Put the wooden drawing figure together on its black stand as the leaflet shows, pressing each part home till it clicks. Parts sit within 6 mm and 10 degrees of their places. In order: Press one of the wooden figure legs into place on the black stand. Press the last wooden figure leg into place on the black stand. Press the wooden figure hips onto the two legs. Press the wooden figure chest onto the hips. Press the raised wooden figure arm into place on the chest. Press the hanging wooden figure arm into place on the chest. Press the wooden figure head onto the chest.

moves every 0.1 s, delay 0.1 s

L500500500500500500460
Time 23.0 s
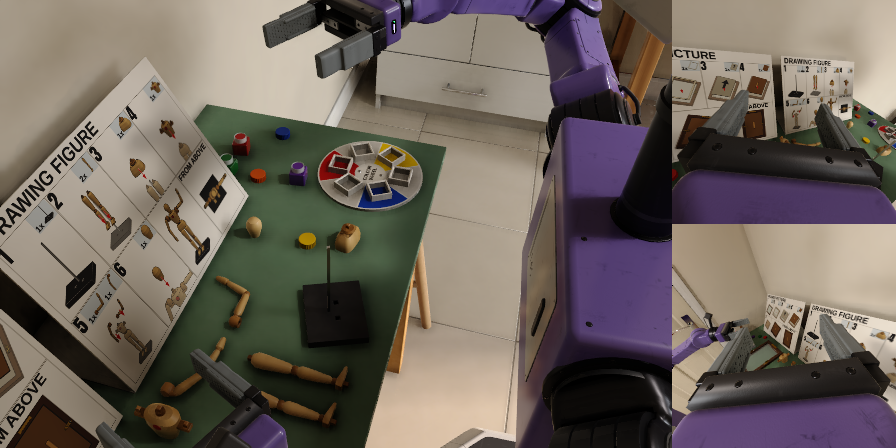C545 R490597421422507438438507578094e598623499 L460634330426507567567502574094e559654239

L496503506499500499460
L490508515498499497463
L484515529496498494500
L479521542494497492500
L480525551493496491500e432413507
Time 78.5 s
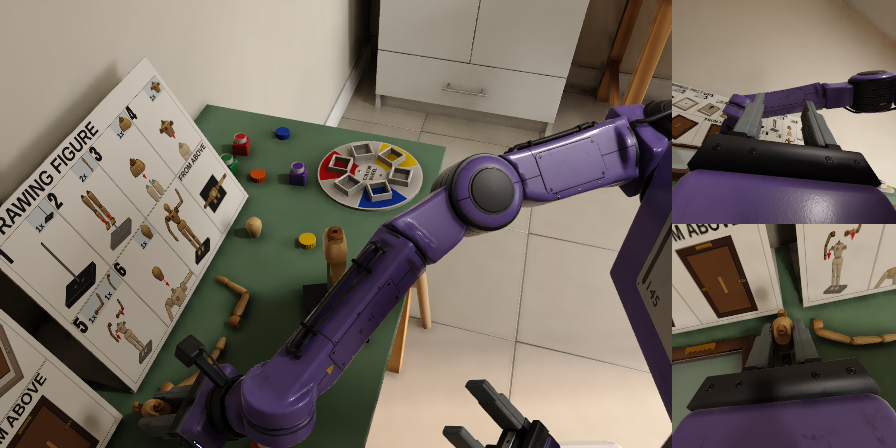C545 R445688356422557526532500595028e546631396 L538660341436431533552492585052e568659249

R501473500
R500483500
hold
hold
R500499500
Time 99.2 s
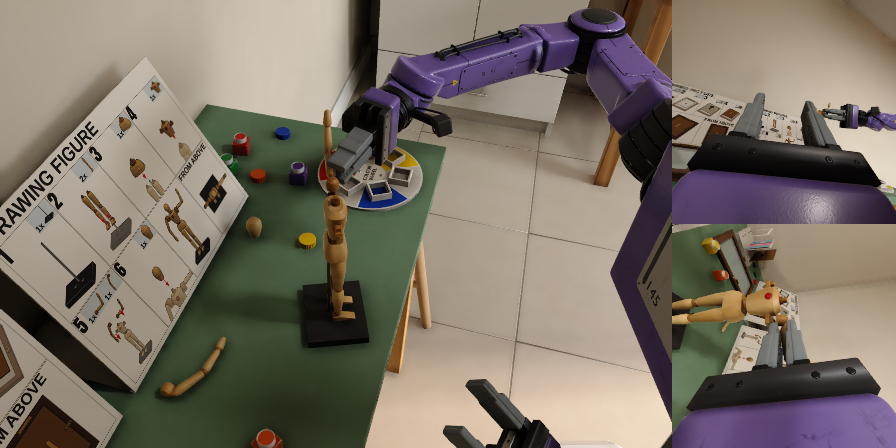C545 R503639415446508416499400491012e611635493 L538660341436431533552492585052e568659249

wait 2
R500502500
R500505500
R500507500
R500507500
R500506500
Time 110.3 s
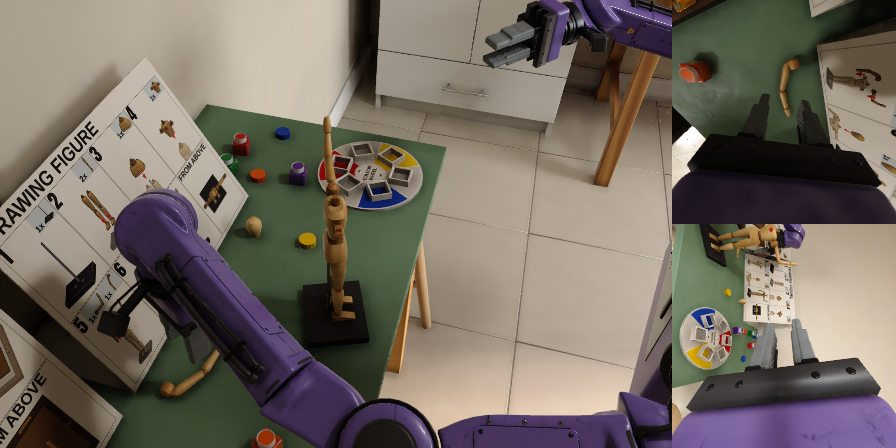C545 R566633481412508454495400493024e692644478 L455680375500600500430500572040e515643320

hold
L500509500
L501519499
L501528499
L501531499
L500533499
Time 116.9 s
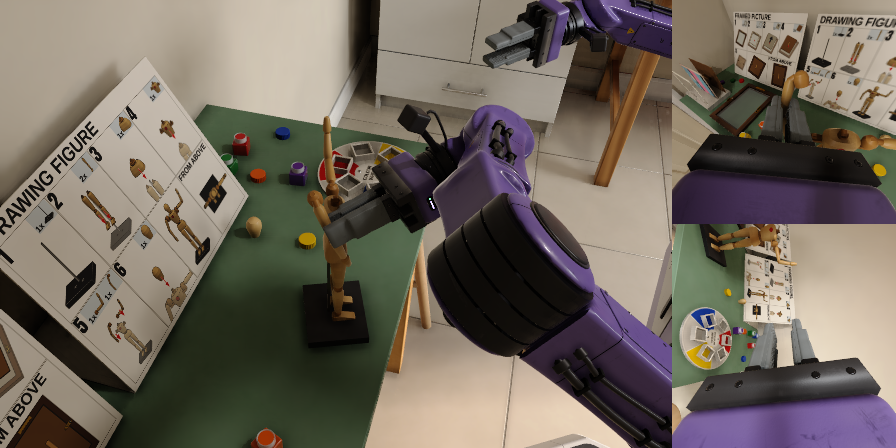C545 R566633481412508454495400493024e692644478 L502635382410530468477530593011e533584325

L528522506487510515500e531489544
L524522506489509513500e530493543
L520521505491507510500
L514516503493505507500
L509512502495503505500
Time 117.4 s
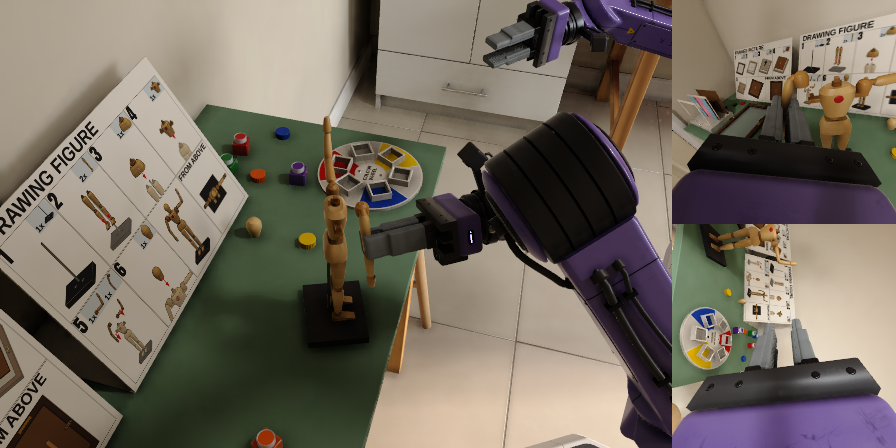C545 R566633481412508454495400493024e692644478 L512643385403506477482542589011e545580342

L505508501
L503505501
L502502500499501500500
L501501500500501500500
hold
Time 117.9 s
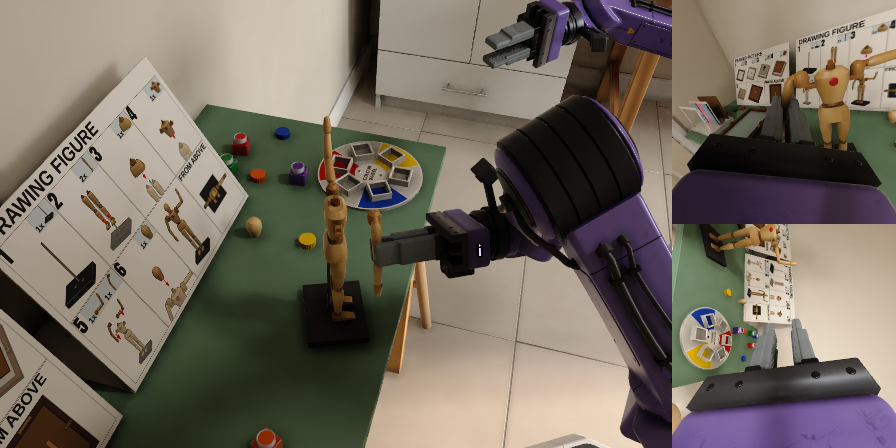C545 R566633481412508454495400493024e692644478 L515646386402501480482545587011e548581348

hold
hold
L493500500
L485501501500500501500
L478501501501500501500
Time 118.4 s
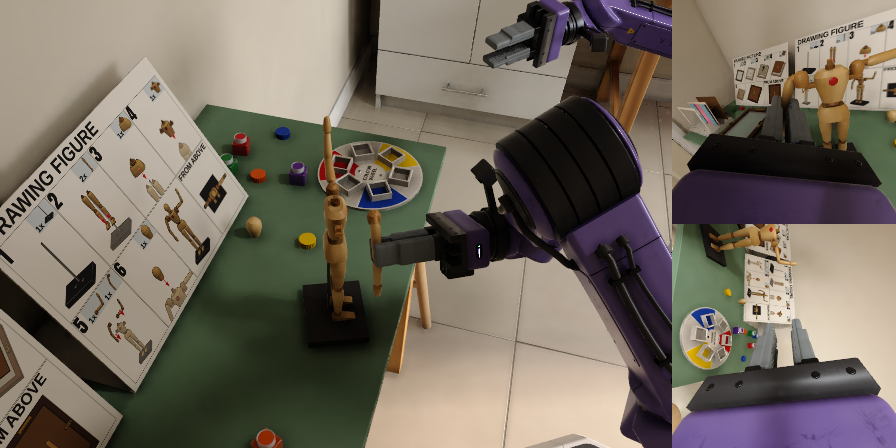C545 R566633481412508454495400493024e692644478 L514646386402501481483545588011e548581348

L475502501
L475502501
L478502501501501501500
L484504501
L491506500
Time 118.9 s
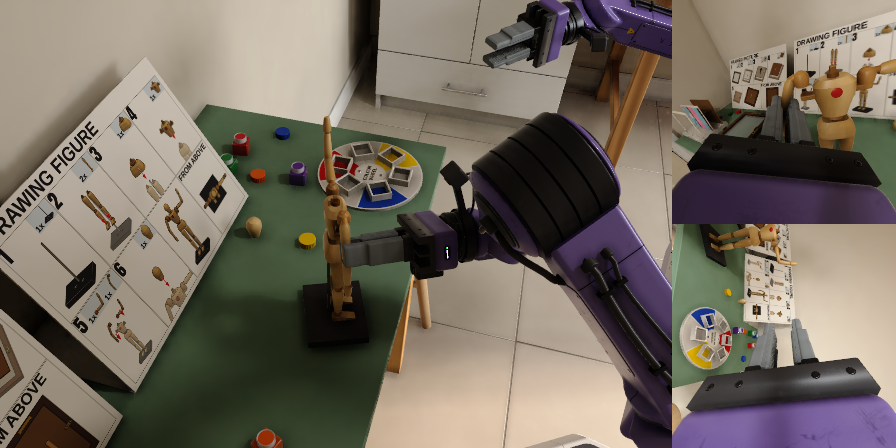C545 R566633481412508454495400493024e692644478 L504647386402500481483544588011e543583345

hold
L499503500
hold
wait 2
L501500500
L502501500
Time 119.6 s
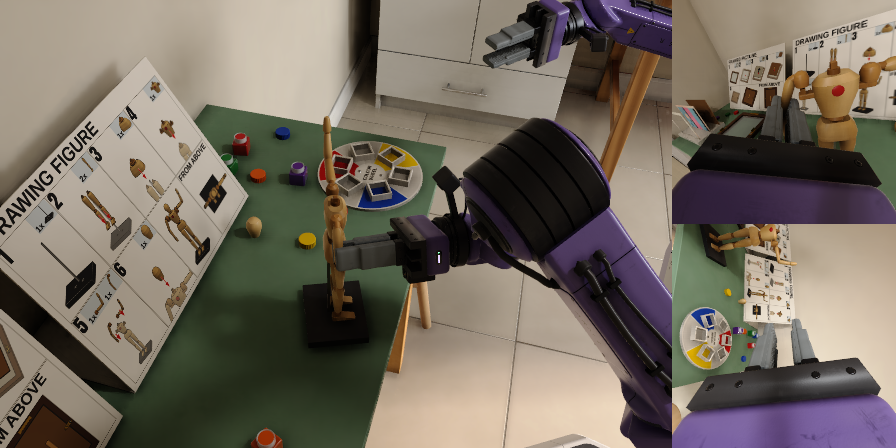C545 R566633481412508454495400493024e692644478 L503649386402499481483544588011e542584345

L502503500
L501504500
L500506500
L500506500
L500507500
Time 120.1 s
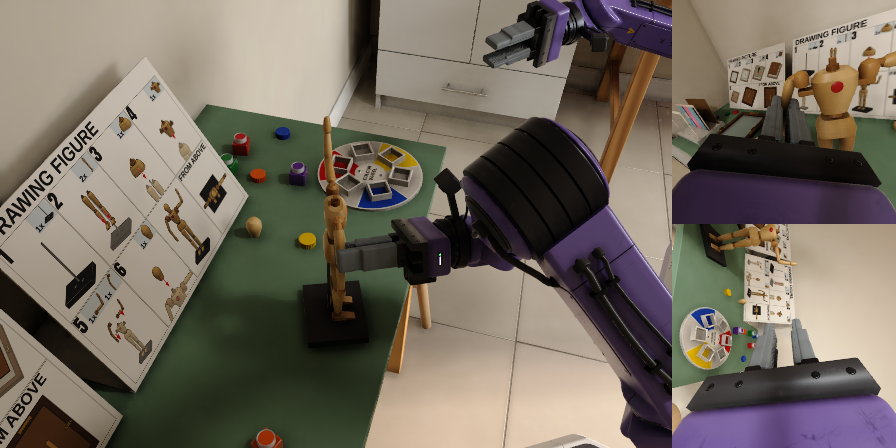C545 R566633481412508454495400493024e692644478 L503650387402499481483543588011e542585346

L500505500
hold
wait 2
L500501500500500499500
L500499500
hold
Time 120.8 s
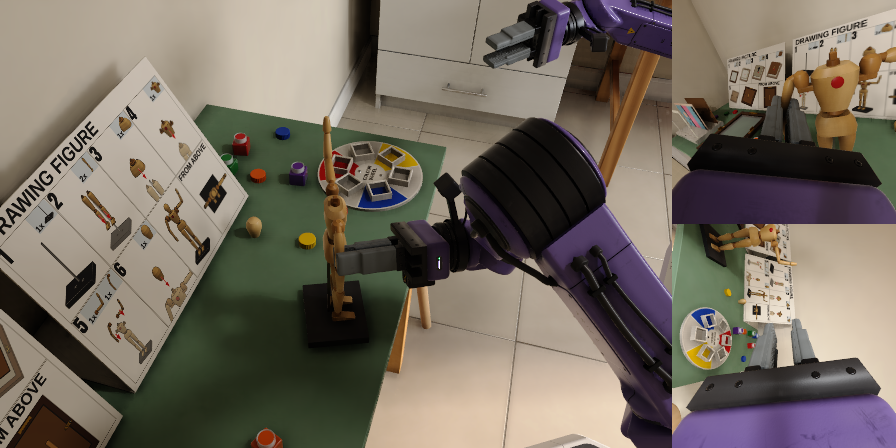C545 R566633481412508454495400493024e692644478 L503651387402498481482542589011e542586348

hold
L501499500500499500500
hold
hold
hold
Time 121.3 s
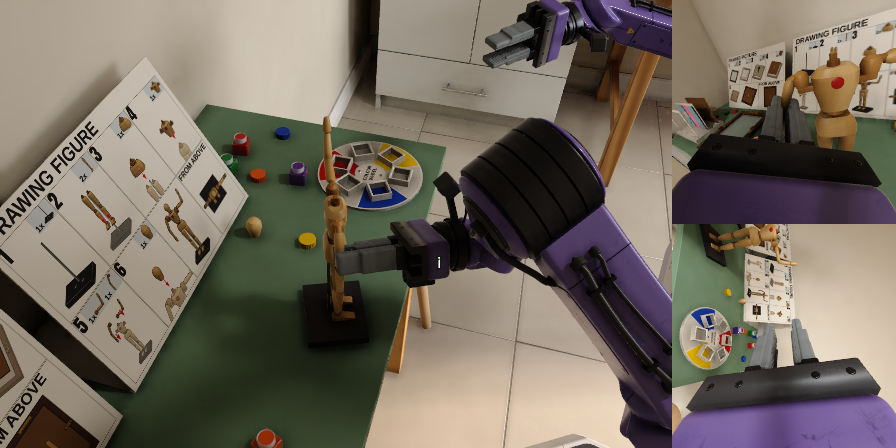C545 R565633481412508454495400493024e692644478 L503651387402498481482542589011e542586348

L500499500500500500515
L500499500500500500513
hold
hold
hold
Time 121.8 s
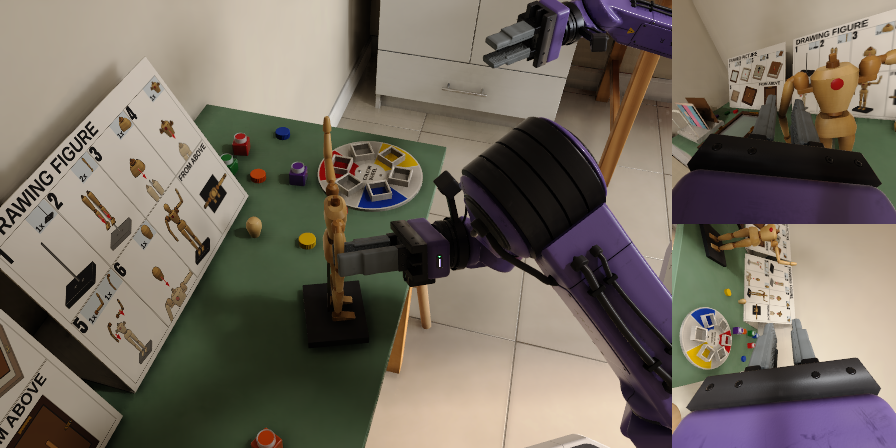C545 R566633481412508454495400493024e692644478 L503651387402498481482542589024e542586347

hold
R493504497497502498529 L512498502
R484508494493504496500 L523494503500501500500
R474514490489507493500 L528484503502503497500
R467517488486509491500 L523473498503505494500
R462520485483511489500 L506461491505508489500
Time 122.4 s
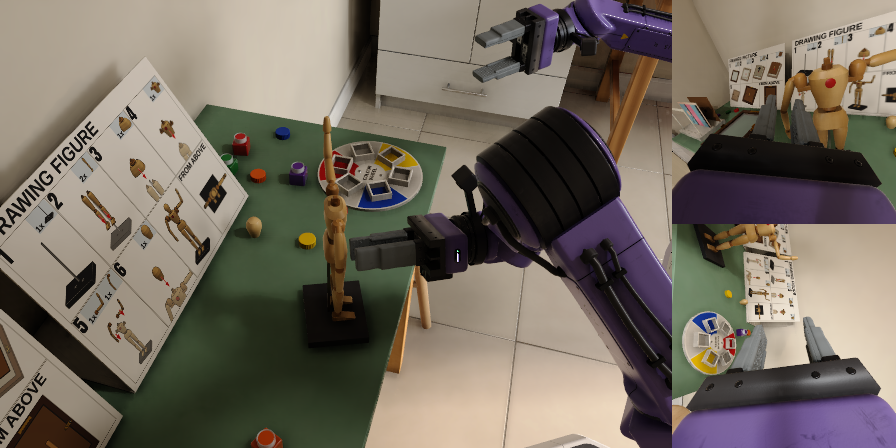C545 R560636479410509457490401501053e690642479 L510648388402500482484542589024e545584348

R459521484482511489500 L490455485506511486500
R458522483482512489500 L478463480508512484500
R458522484482512489500 L472478480509513484500
R458523485482512488500 L467501485509514483500
R459523485481512488500 L463519492509514483500
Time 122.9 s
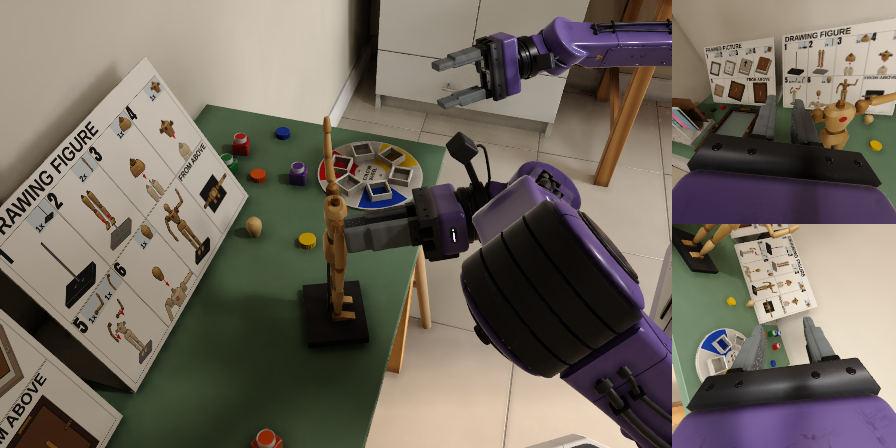C545 R544644473406514469477407528053e681635486 L505634381402521498506534594024e537580317

R458523484481511489500 L460536494509514483500
R458522483481511489500 L459546492509514483500
R459522485481511489500 L461553486509514483500
R460523487482512488500 L465555479508515483500
R460523488483513488500e435447493 L474555472508514483500
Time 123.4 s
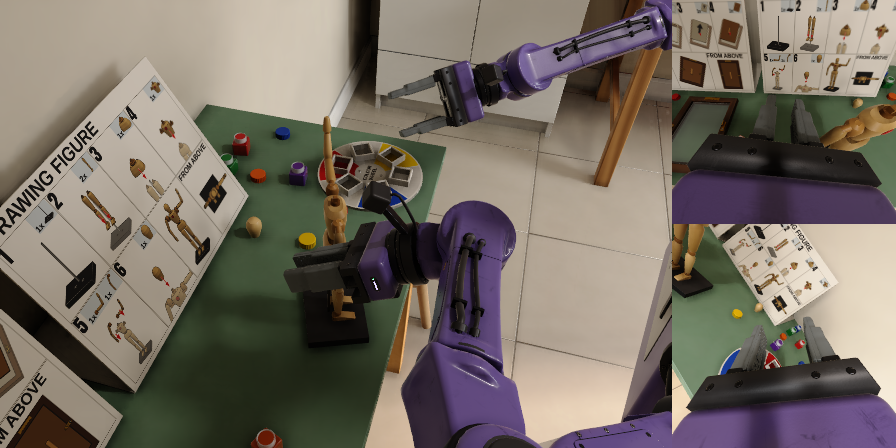C545 R527654466405523478469423555053e661622492 L489650378412543521531518593024e526602289

R460523487483513488500e432454487 L485552467508514484500
R460523486482513489500e433463483 L496544469507511486500
R460524484482512489500e436473481 L504534474506509489500
R460524484482512489500 L505520484
R460523484482512488500
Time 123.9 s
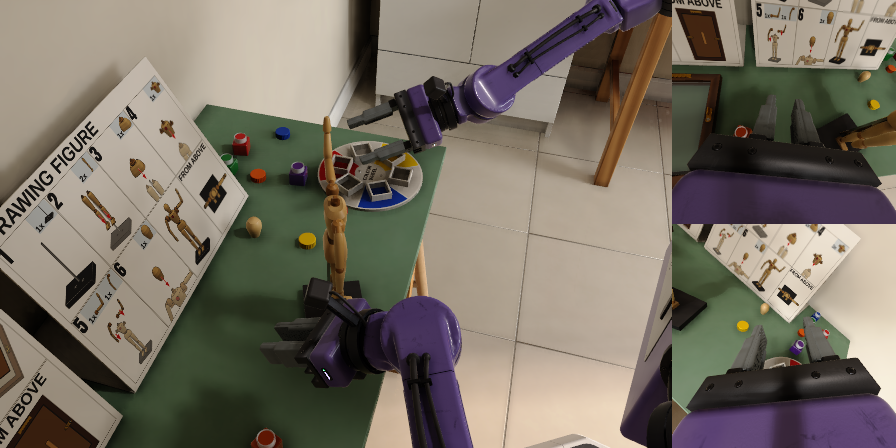C545 R510663460407533487469445577053e636606488 L484668366427556539548501588024e535624264

R460523484481512488500
R460523484481512488500 L501501499500501499500
R460523483482511488500
R460523482482511489500 L500500500
R461522482482511489500
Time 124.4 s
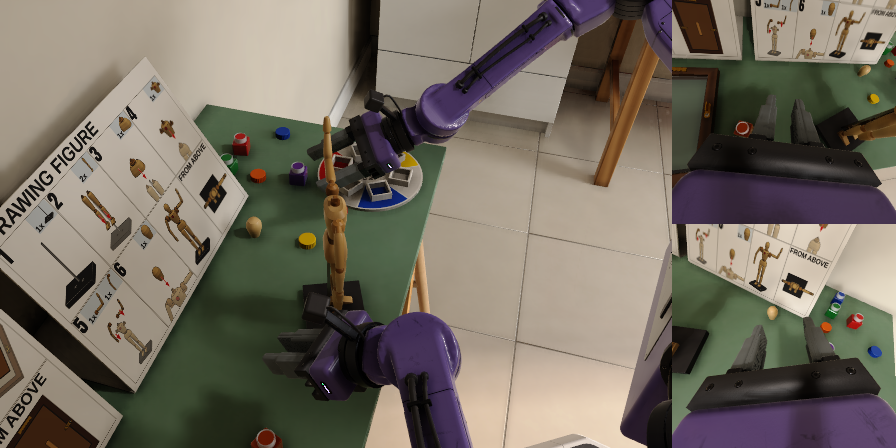C545 R494673454412546491476472593053e613602478 L485669365429558541550500587024e538627260

R463522483482511489500
R468518485485510491500 L500500500
R474514488488508493500
R481509491491506495500
R488506494494504496500
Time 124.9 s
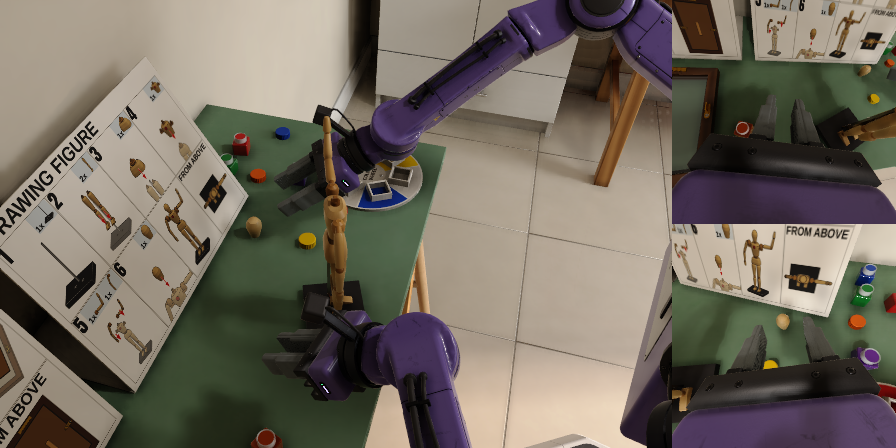C545 R481681448417555492487495599053e596604464 L485669365429558541550500587024e538627260

R493503496
R496502497498501499500
hold
R499501500
hold
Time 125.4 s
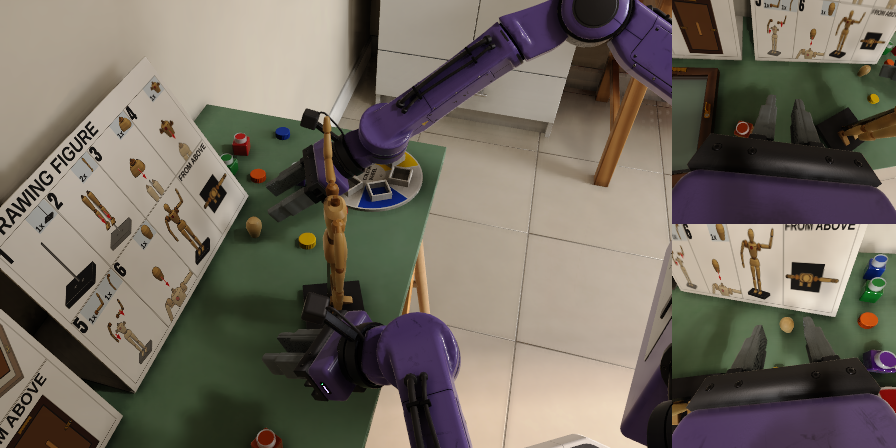C545 R478682447418557491489500599053e592604460 L485669365429558541550500587024e538627260

hold
hold
R495506500
R490513499
R485520499
R483522499
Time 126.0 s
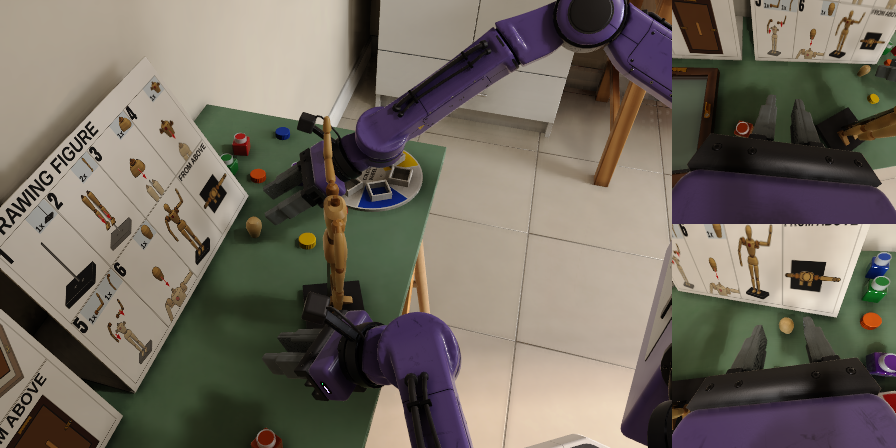C545 R476684447418557491489500599053e591606459 L485669365429558541550500587024e538627260

R482523498
R483522498
R483521498500501500500
R485519499
R490513499
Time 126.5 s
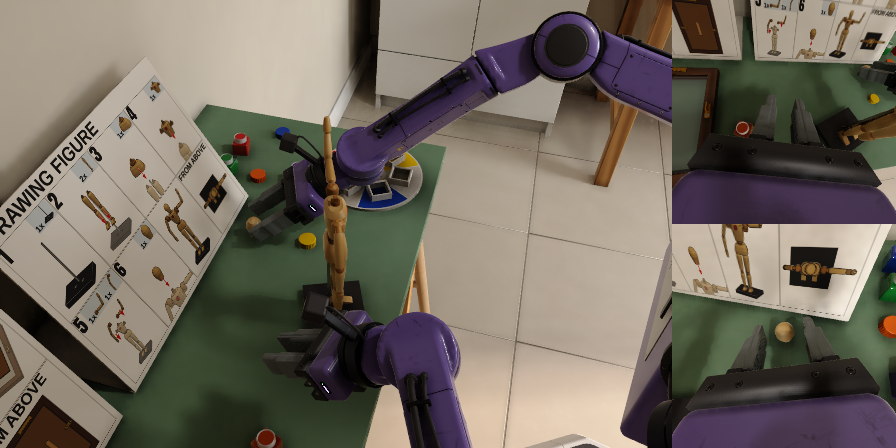C545 R469694446419557491490500599053e585617456 L485669365429558541550500587024e538627260

R495507500
hold
hold
hold
R500500500501500500460
R500500500501500500460
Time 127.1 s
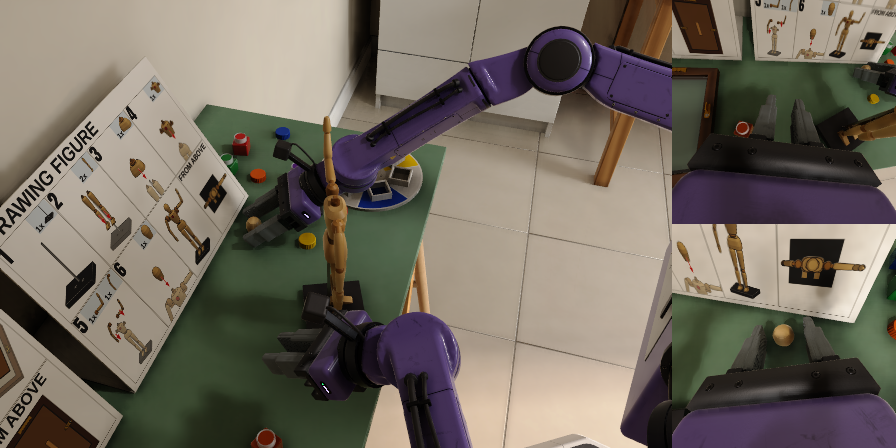C545 R467696446419557492490500600053e583621454 L485669365429558541550500587024e538627260

R500499500500500500460
R500499500500500500490
R500499500500500500490
R500500500500500500490
hold
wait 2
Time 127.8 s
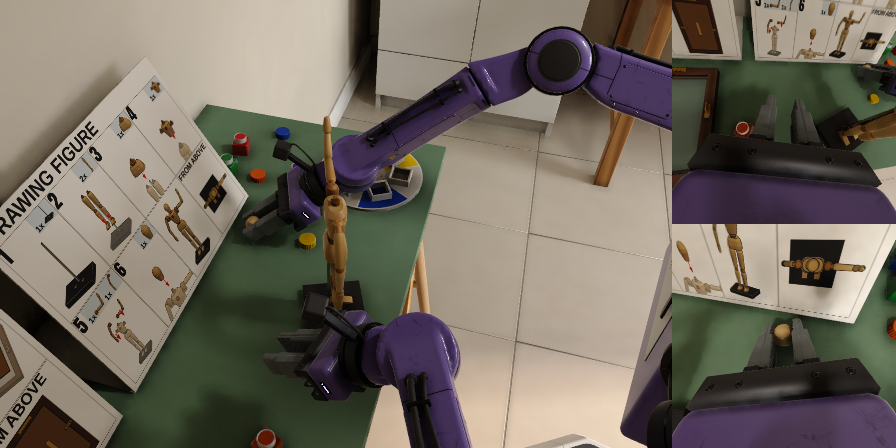C545 R467696446419557492490500600026e583621453 L485669365429558541550500587024e538627260

hold
R501492500
R501483500
R500472500
R500467500
R500468500
R500473501
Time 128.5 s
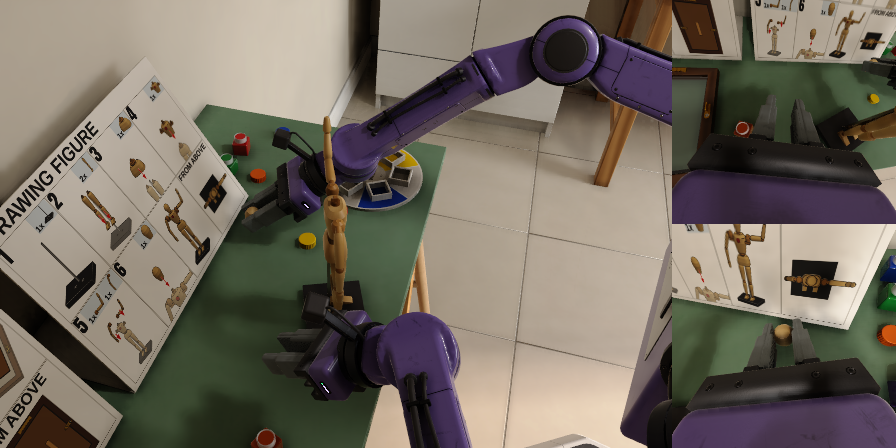C545 R467689446418557492490500600026e584615452 L485669365429558541550500587024e538627260

R500483500
hold
R500497500
hold
hold
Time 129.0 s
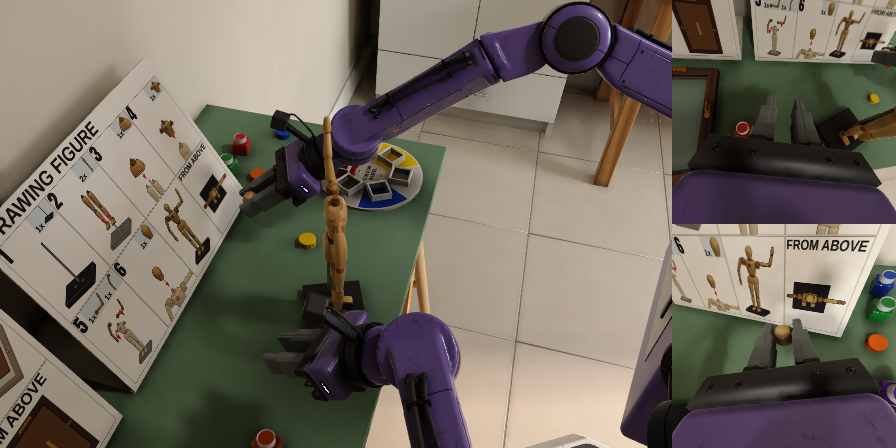C545 R467682446419557492490500600026e585609450 L485669365429558541550500587024e538627260

R501487500 L497487502
R501473499500499500500 L493473503
R501454499 L493454503
R502442499 L496441502
R502433499500499500500 L502432499
R503430499e515464482 L508428497
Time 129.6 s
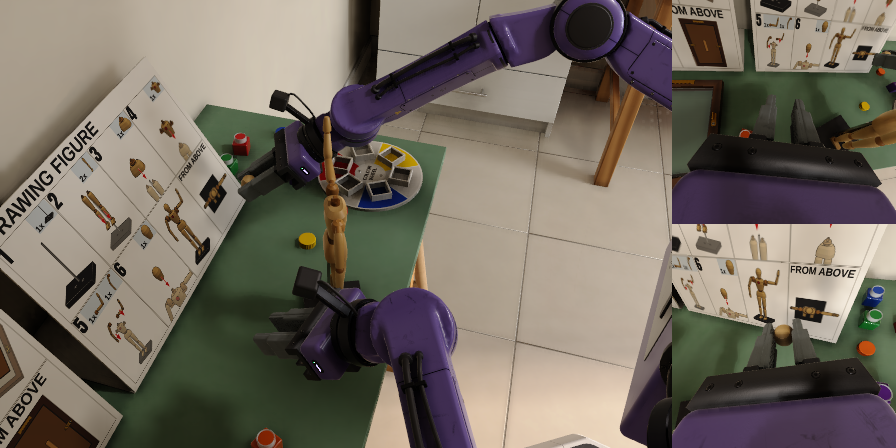C545 R467670446418557491489500599026e587601447 L483658366429558541549500587024e538624261

R503429499500499500500 L508427497
R502428499500499500500 L507429501501499501500
R502428499 L514441513503496504500
R502428498500498500500 L523456527506492508500
R507430496500497500500 L530475542509489512500
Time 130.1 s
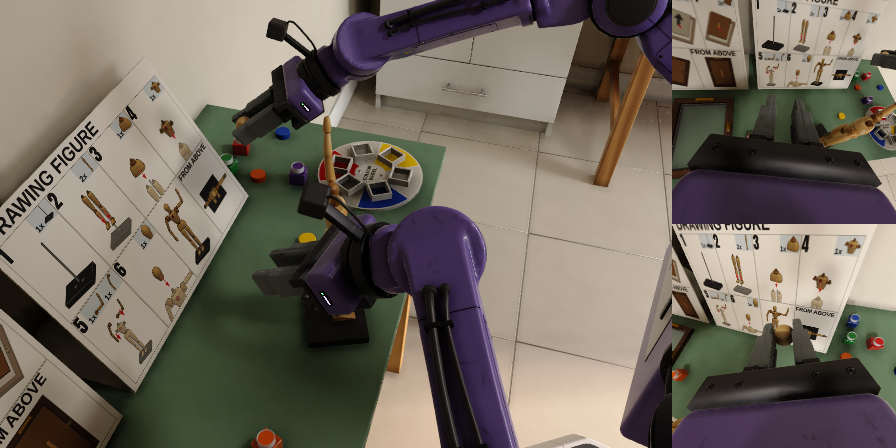C545 R468641445419557490488500599026e593588440 L486629366428556540549499587024e538616263

R513432492500496500500 L532487553512487514500
R527442485500494500500 L531494555516490512500
R539454476500491500500 L528496552519493509500
R551470469500489500500 L526497547523497506500
R558483463500487499500 L524501544524500504500
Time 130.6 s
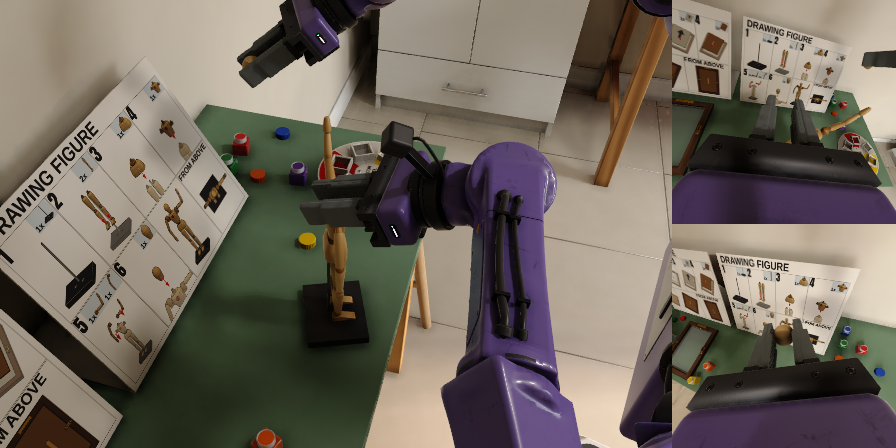C545 R475616441419557486482500598026e602578436 L497622385415537536536490593024e531598282

R562494461500486499500 L523510544525502503500
R563500461500485499500 L523520544525502502500
R563505461500485499500 L524531541525502502500e484504554
R560509463500486499500 L526538536526502501500
R549517469500488499500 L527544529525503499500
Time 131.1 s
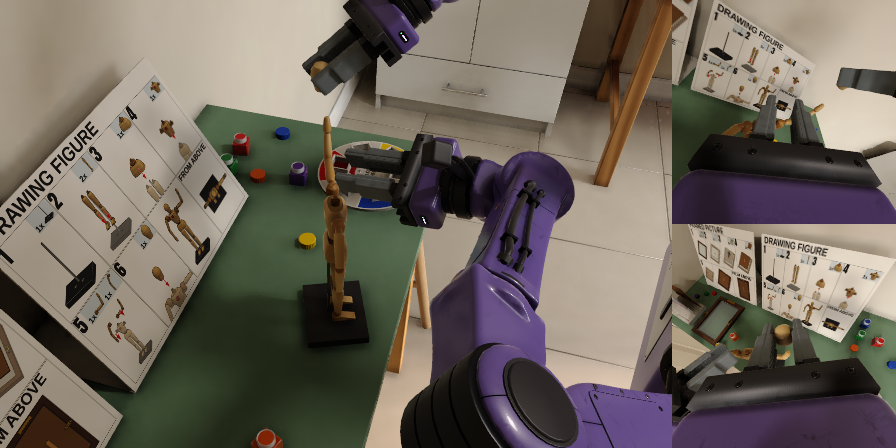C545 R499612427423557472465499594026e624566440 L507627403413519546537461585024e526595302

R535523477500490500500 L526547522525504496500
R521525486500493500500 L525548516524505494500
R511521492499495500500 L524547511524505493500
R505515496 L524544505524505492500
R503509498 L525541501524505492500
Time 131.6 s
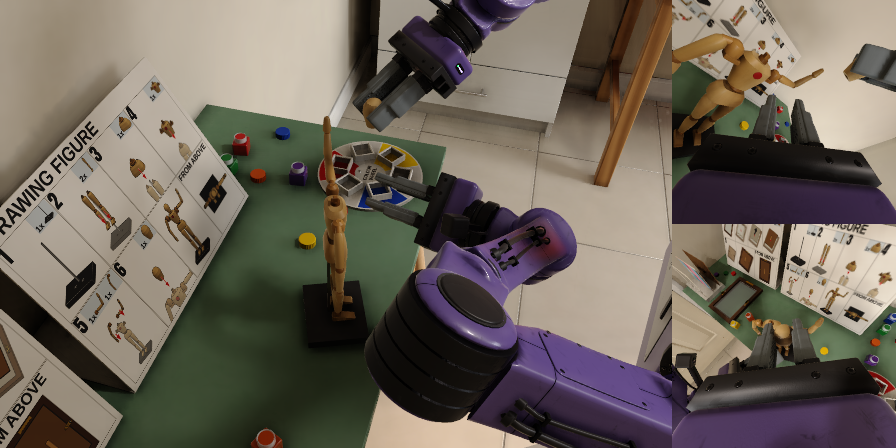C545 R513619418427557462453499588026e634566446 L517645412416505554537433564024e522601322

L524539500523505492500
L523537501523505492500
L521538507523505492500
L519538511523505492500
L516534513520504493500
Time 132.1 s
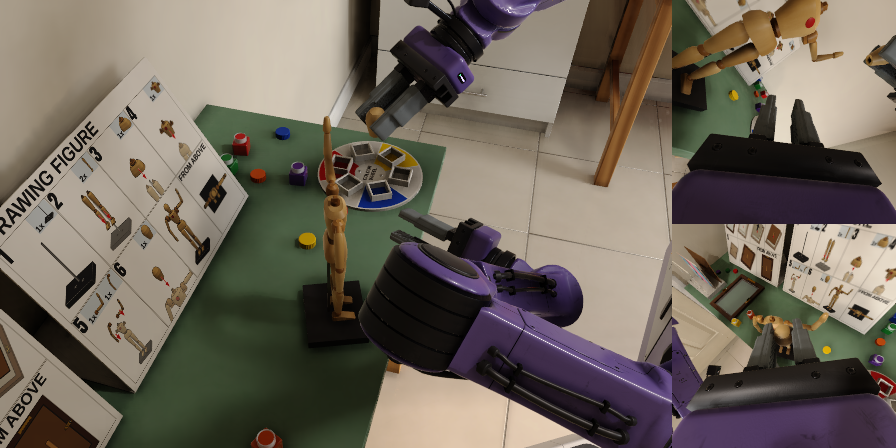C545 R514622417428557461452500588026e634566448 L527662413420495560532412535024e522610338

L513528512516503494500e512522535
L509520509511502496500
L506514506507502497500
L504509503504501498500
L502505502502501499500
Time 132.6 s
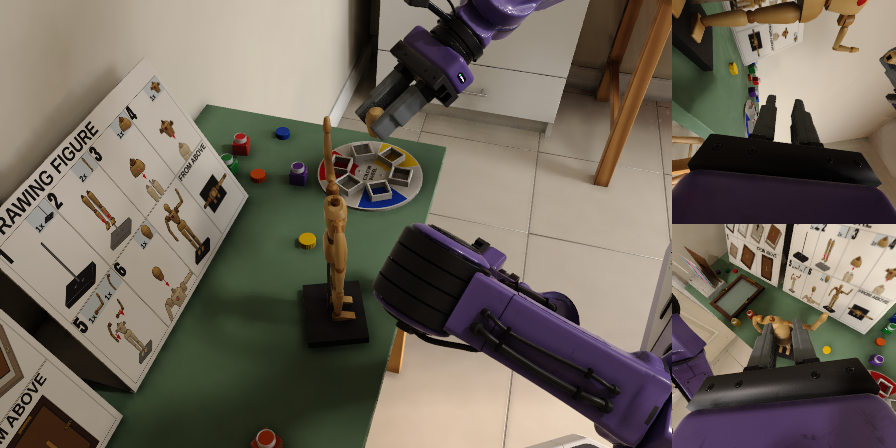C545 R514622417428557461452500588026e634566448 L532673417422487562526404513024e526619352

hold
L500501500501500500500
L500500500
hold
hold
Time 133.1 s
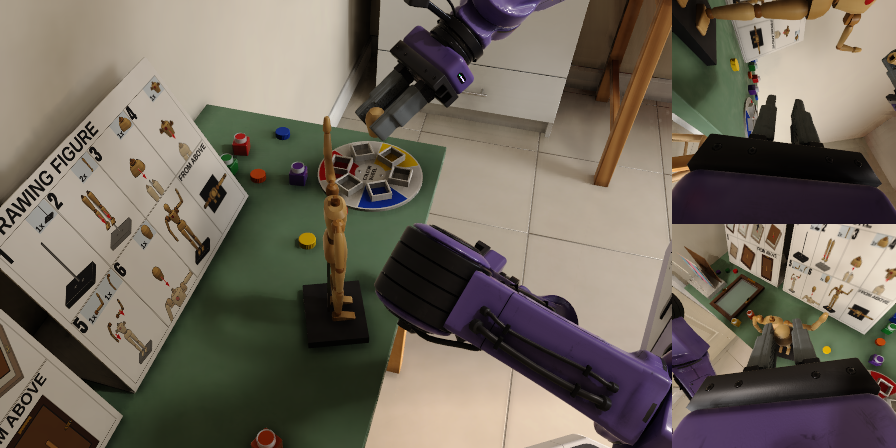C545 R514622417428557461452500588026e634566448 L532674418423487562525404511024e526620353

R499508492
R499515484501501499500
R498522477501502499500
R498521476
R498517480500502500500
